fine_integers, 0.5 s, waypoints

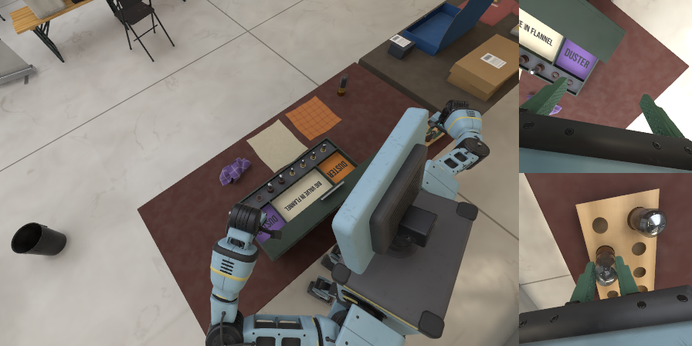R -53 -830 872, 0 -1 -100, 94 -34 0, 29. L 397 170 1201, 0 0 -100, 0 100 0, 110. Base. Camera 219 275 2036, 31 -33 -89, -84 -54 -9
-5280,-82993,87203,25652,18046,-26,2894,39740,16997,120128,-28,31408,-14,11000,0,0,0

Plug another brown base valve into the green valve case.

-3922,-82319,96066,25101,18773,-56,2415,39734,17022,120127,-29,31407,-16,11000,-5,-10,1
